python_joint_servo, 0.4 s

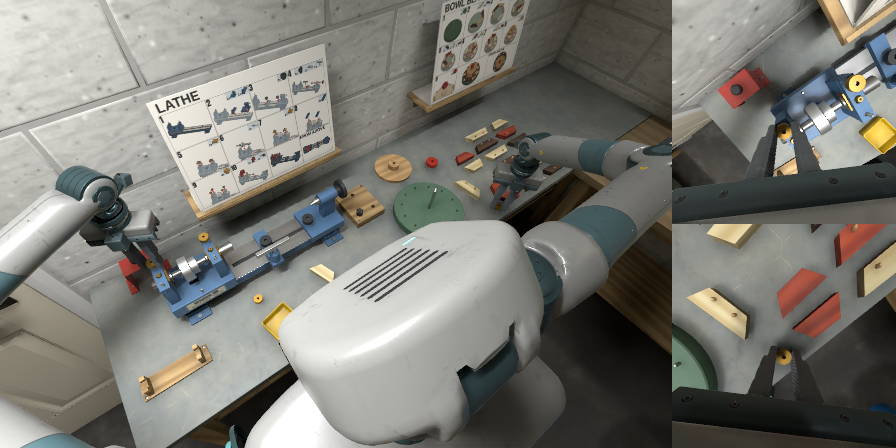R joints 73 94 -108 80 -81 56 -148, 329 -785 19, 0 1 -100, -77 -64 -1, 24. L joints 87 39 -87 99 88 -91 33, 620 209 199, -1 0 -100, -45 -90 1, 24. Torso joints 807. Base. Camera 49 83 926, 47 -34 -82, -57 -82 1
right.servo_j([1.277, 1.646, -1.886, 1.388, -1.413, 0.976, -2.582])
right.gripper.move(0.024)
left.servo_j([1.516, 0.687, -1.526, 1.733, 1.537, -1.587, 0.583])
left.gripper.move(0.024)
torso.move(0.807)
base.move(0.000, 0.000, 0.000)

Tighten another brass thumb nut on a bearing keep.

right.servo_j([1.280, 1.648, -1.883, 1.389, -1.414, 0.982, -2.582])
right.gripper.move(0.000)
left.servo_j([1.526, 0.683, -1.535, 1.727, 1.546, -1.582, -0.439])
left.gripper.move(0.000)
torso.move(0.805)
